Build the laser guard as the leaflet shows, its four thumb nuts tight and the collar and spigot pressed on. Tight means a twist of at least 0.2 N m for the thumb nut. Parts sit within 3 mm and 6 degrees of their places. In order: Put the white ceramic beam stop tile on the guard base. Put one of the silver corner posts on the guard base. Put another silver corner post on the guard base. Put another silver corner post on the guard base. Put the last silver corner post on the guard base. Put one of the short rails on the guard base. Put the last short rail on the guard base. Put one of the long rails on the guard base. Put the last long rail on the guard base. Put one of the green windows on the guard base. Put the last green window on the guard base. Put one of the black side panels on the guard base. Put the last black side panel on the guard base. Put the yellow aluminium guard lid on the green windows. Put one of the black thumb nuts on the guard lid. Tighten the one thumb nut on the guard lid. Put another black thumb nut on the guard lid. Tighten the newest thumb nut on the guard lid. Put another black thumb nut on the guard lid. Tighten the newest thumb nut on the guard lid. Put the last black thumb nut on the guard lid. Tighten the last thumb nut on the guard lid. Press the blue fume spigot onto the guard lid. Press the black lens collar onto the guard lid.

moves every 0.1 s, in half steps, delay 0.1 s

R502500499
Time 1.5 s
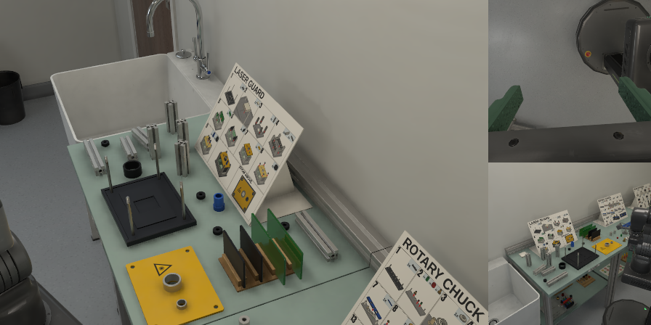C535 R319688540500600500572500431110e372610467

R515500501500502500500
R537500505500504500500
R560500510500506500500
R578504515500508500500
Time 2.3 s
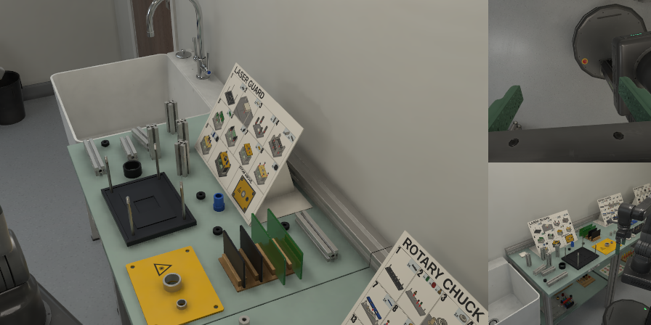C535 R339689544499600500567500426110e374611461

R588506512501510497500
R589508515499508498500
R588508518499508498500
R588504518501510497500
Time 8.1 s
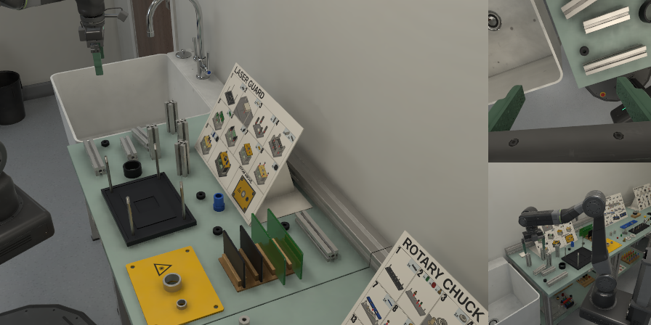C535 R389698663499600500513500401105e332613596

R560516516499532498500
R557514513502532499500
R558514511502534499500
R561516512499534498496
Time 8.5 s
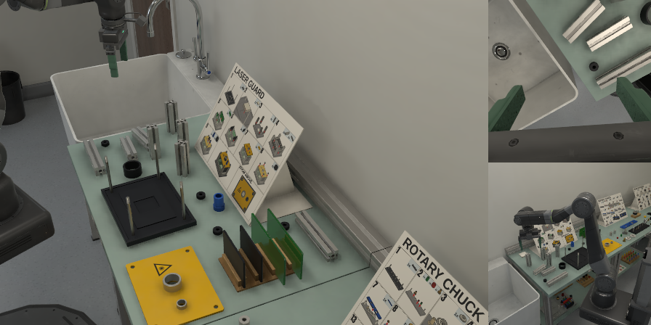C535 R401702666499600500492500400105e340616604

R561514514499532498500
R557512515500530500500
R553510514500530500500
R546510513502526499500
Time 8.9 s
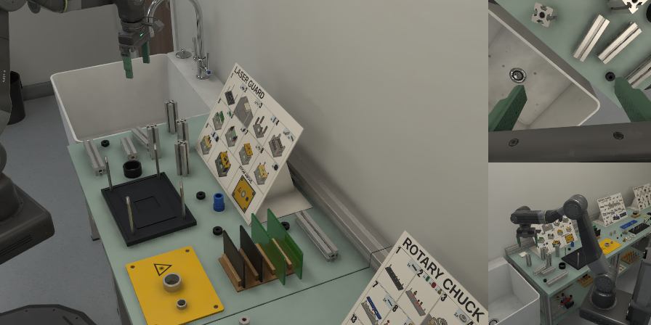C535 R414705670500600500467500406101e349621612

R534506508501520497500
R521504506499514498500
hold
hold
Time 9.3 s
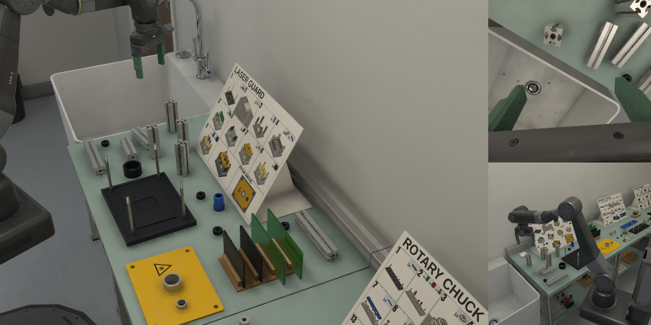C535 R423707672500600500451500413101e355624616

R499498498
hold
R502500499500502500503
R514508504500508500500
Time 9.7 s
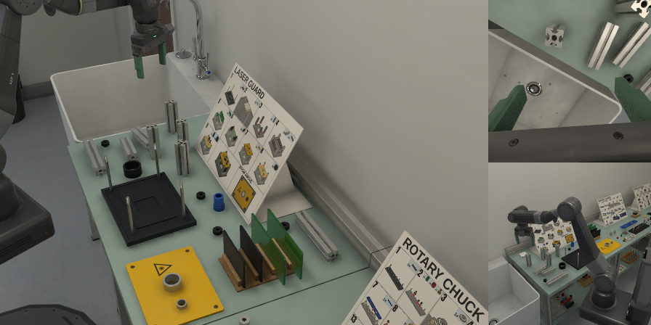C535 R424707673500600500450500414101e355625616

R530516507502516499496
R548522512502524499500
R559524515500530500490
R564528517500534500500
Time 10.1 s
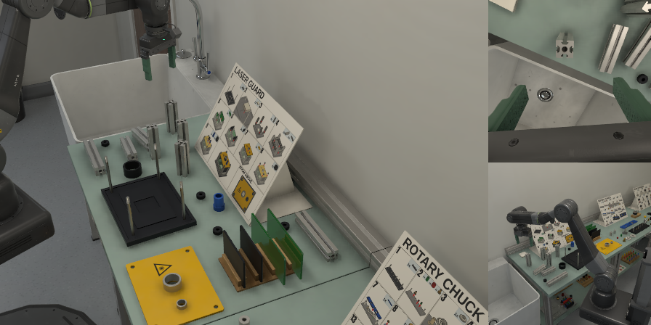C535 R432711675500600500438500422094e360628619

R564528515500536500500
R564526515500534500500
R564526517501534497496
R562530518501534497500
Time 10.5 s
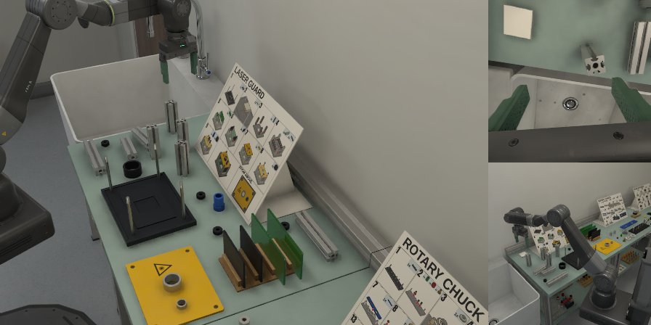C535 R446717679499600500419499441090e371638626

R561532514500532500500
R564542509500522500500
R566550508502510499496
R562552503
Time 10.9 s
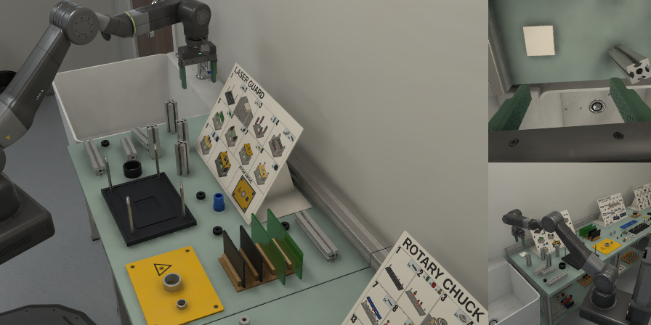C535 R459724682499600500410499457090e382651632

R554550497499500498500
R537540497499500498500
R523528499
R510512499
